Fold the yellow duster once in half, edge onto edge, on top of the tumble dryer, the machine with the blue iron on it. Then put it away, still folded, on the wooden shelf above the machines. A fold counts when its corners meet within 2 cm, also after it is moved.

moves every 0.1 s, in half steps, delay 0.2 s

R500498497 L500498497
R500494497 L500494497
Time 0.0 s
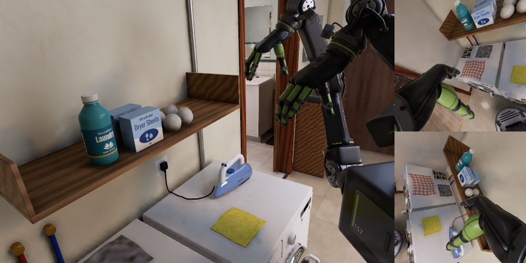C522 R552544468500600500401500488096t515488623i521606624m504606625r487607622l472604602e611559488 L557553397500600500599500512096t515512623i521394624m504394625r487393622l472396602e605551342

R500482497e500484500 L500482497e500482500
R500464497e500466503 L500466497e500464497
R498450496e500454500 L498452496e499454502
R498446496e494452492 L498446496e499456510
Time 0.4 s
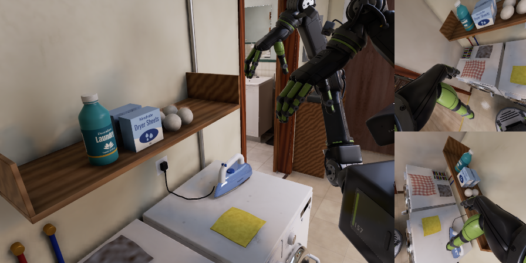C522 R552541468500600500401500488096t515488623i521606624m504606625r487607622l472604602e611558488 L557551397500600500599500512096t515512623i521394624m504394625r487393622l472396602e605550343

R498448496e494454495 L500448497e499458510
R500454497e500456500 L500454497e500458503
R501456498e502458501 L501458498e500458500
R503456497e502460501 L501458498e500458500
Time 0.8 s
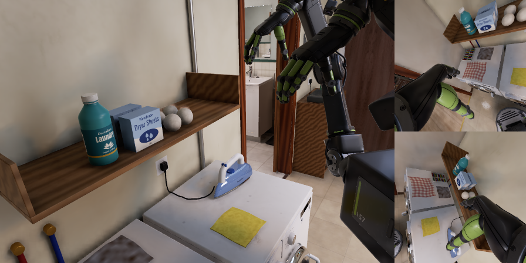C522 R552529468500600500401500488096t515488623i521606624m504606625r487607622l472604602e610545487 L557538397500600500599500512096t515512623i521394624m504394625r487393622l472396602e605538344

R501462496e503462505 L501462498e500458497
R501474496e507468514 L500474497e499460489
R501488498
hold
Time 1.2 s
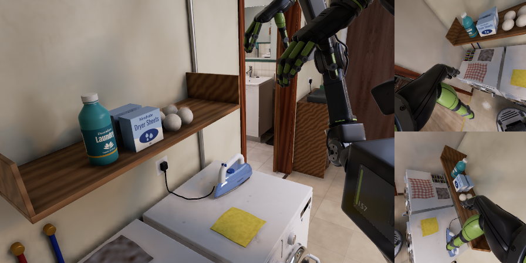C522 R552521468500600500401500488096t515488623i521606624m504606625r487607622l472604602e611537488 L557531397500600500599500512096t515512623i521394624m504394625r487393622l472396602e605529343

hold
L503496497
R501496496
hold
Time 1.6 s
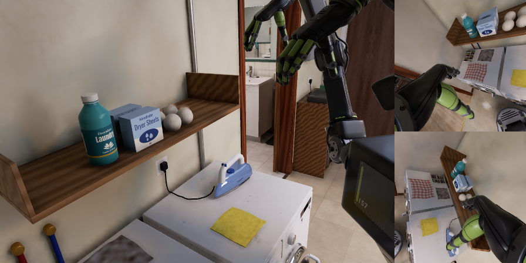C522 R552521468500600500401500488096t515488623i521606624m504606625r487607622l472604602e611537489 L557531397500600500599500512096t515512623i521394624m504394625r487393622l472396602e605529342

Rr500498500
Ri501500500m501500500r500475500l501490505
Ri502500500m502500500r501445484l504460505
Rr502440459l507438484
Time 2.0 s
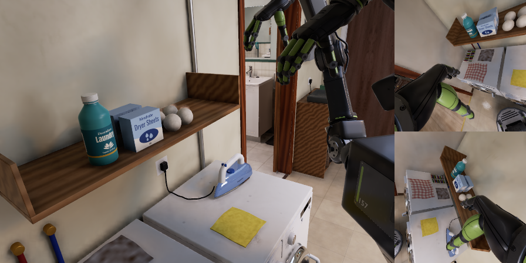C522 R552521468500600500401500488096t515488623i521606624m504606625r487605622l472604602e611536488 L557531397500600500599500512096t515512623i521394624m504394625r487393622l472396602e605529342

Ri502500500r503461446l506447457
Rr502486464l503474455
Rl500497472
Rr500500498l500500493
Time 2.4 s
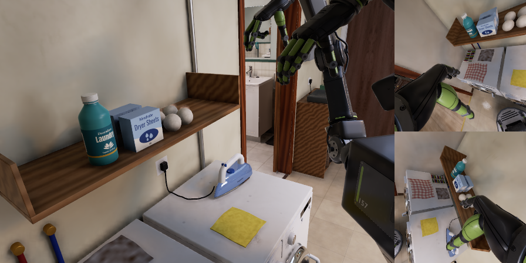C522 R552521468500600500401500488096t515488623i524605624m506606625r490540572l479538570e611536488 L557531397500600500599500512096t515512623i521394624m504394625r487393622l472396602e605529342

R500504497500498500500t500506501i500491501m500493500r500500496l500501496
R497524497500492500500t500512501i500485501m500488500
R496548499500486500500t500513501i500486500m500488500r500500497
R493570502500480500500t500513500i500489500m500488500
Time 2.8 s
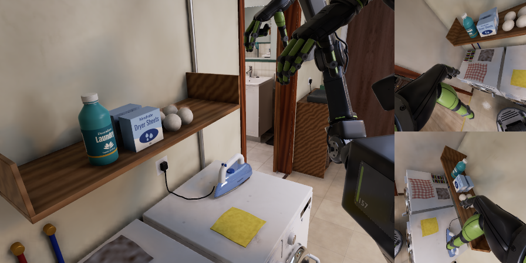C522 R551523468500600500401500485090t515494624i524597626m506600625r490540567l478539560e612538491 L557531396500600500599500512096t515512623i521394624m504394625r487393622l472396602e605529342

R489584501500476500500t500512500i500488500m500488500
R487594500500474500500t500513500i500487500m500488500
R486600498500472500500t500513500i500488500m501488500
R486602498500470500500t500511500i500488500m501488500
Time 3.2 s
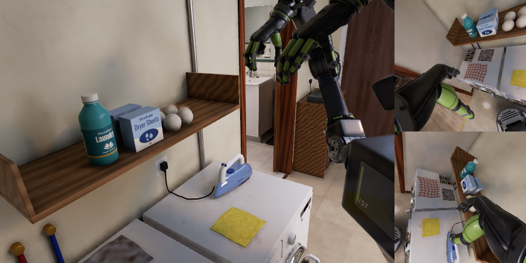C522 R549541469500600500405500469059t515509624i524581625m506585625r490540566l478539559e612550505 L557531397500600500599500512096t515512623i521394624m504394625r487393622l472396602e605529342

R487602500500470500500t500510500i500493500m500488500
R487602500500472500500t500509500i500495500m500493500
R486604501500474500500t500502500i500497500m500495500
R486602504500476500500t500503500m500496500
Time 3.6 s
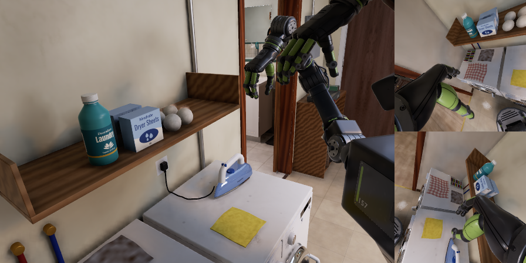C522 R546564469500600500414500449033t515522624i524570625m506571625r490540566l478539559e608567518 L557531397500600500599500512096t515512623i521394624m504394625r487393622l472396602e605529342

R487602502500478500500t500504499i500497499m500497499
R487602502500478500500t501518496i499491498m499492497r500500498l501500498
R489600504500480500500t500507499i499496499m500496499r500500499l501500500
R489600507500482500500t501514496i499493498m500492498r500500497l501500498
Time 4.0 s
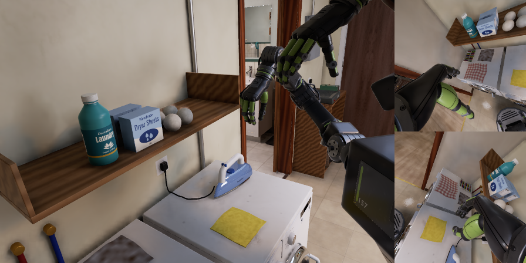C522 R543587471500600500424500435022t515529623i524565625m506566624r490540566l478539559e604586525 L557531397500600500599500512096t515512623i521394624m504394625r487393622l472396602e605529342

R489602507500484500500t499491502i501505501m500504502r500500501l500500501
R489602507500486500500
R489600507502490501500i501506502m500506502e495608493
R489600509502492501500t500496501e502604486
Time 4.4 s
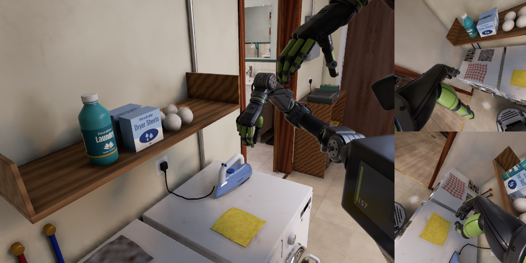C522 R540610473500600500432500426020t515531623i524565625m506565625r490540565l479539559e601609526 L557531397500600500599500512096t515512623i521394624m504394625r487393622l472396602e605529342

R491600511500494500500e511602481
R493600512e521598476
R493598512e528588474
R493598512e532578472
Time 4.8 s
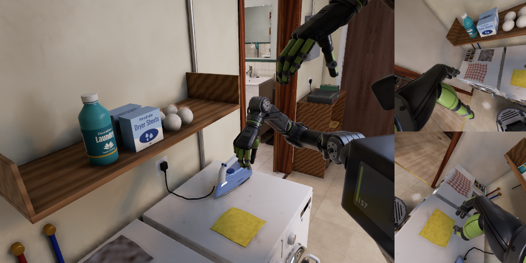C522 R538633476501600500436500423026t515526624i524567626m506567625r490540566l479539559e603631522 L557531397500600500599500512096t515512623i521394624m504394625r487393622l472396602e605529342

R493600512500500503500e539570470
R493600512e541562470
R493598512
R494588508
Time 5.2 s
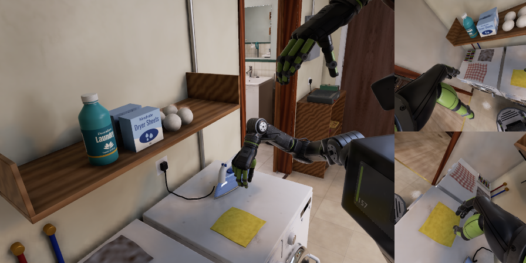C522 R536656479500600500436500423026t515526624i524567626m506567625r490540566l479539559e610646516 L557531397500600500599500512096t515512623i521394624m504394625r487393622l472396602e605529342

R496576505
R497560503
R497542500
R500522497
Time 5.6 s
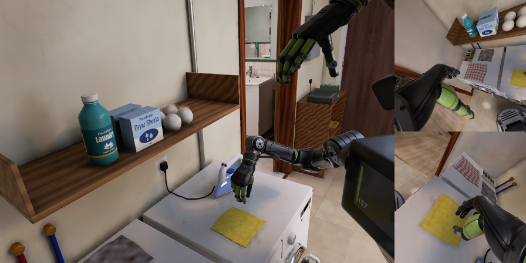C522 R536673481500600500436500423026t515526624i524567626m506567625r490540566l479539559e616653511 L557531397500600500599500512096t515512623i521394624m504394625r487393622l472396602e605529342

hold
hold
hold
hold
R501496498
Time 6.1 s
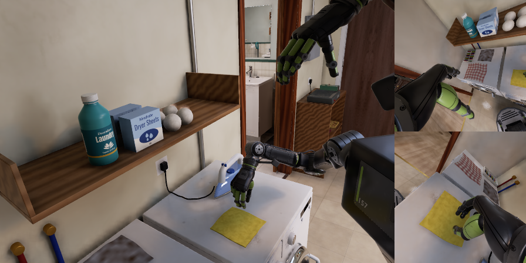C522 R535677481500600500436500423026t515526624i524567626m506567625r490540566l479539559e617654510 L557531397500600500599500512096t515512623i521394624m504394625r487393622l472396602e605529342

R503494497
hold
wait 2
R503514503
R507538511
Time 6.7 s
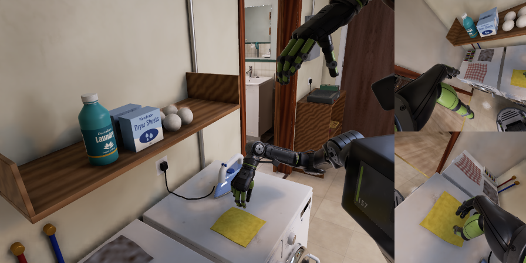C522 R536676481500600500436500423026t515526624i524567626m506567625r490540566l479539559e617654510 L557531397500600500599500512096t515512623i521394624m504394625r487393622l472396602e605529342

R511552515498502499500
R511552515
R508546512
R503538505
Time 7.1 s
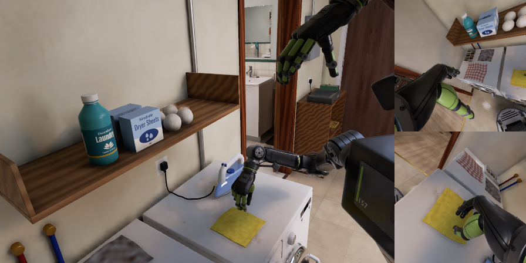C522 R537683483500600500435500424026t515526624i524567626m506567625r490540566l479539559e620656508 L557531397500600500599500512096t515512623i521394624m504394625r487393622l472396602e605529342

R501528498
R500514497
R501506498
R501506498
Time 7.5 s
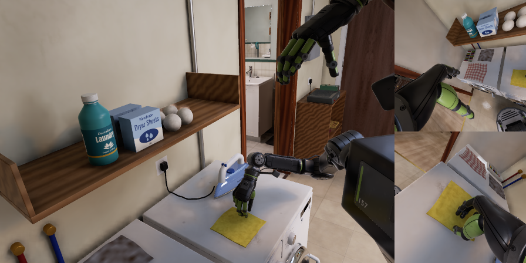C522 R538693484501600500435500424026t515526624i524567626m506567625r490540566l479539559e623659506 L557531397500600500599500512096t515512623i521394624m504394625r487393622l472396602e605529342

R501506498
R501504498
R501502498
hold
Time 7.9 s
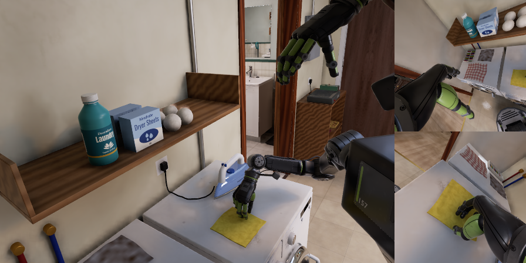C522 R538694485501600500435500424026t515526624i524567626m506567625r490540566l479539559e624659505 L557531397500600500599500512096t515512623i521394624m504394625r487393622l472396602e605529342

hold
R500498497
R500500497
R500502497
R501504498
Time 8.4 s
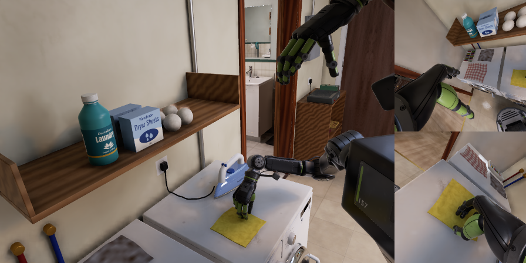C522 R538695485501600500435500424026t515526624i524567626m506567625r490540566l479539559e624659505 L557531397500600500599500512096t515512623i521394624m504394625r487393622l472396602e605529342

R501506498
hold
hold
hold
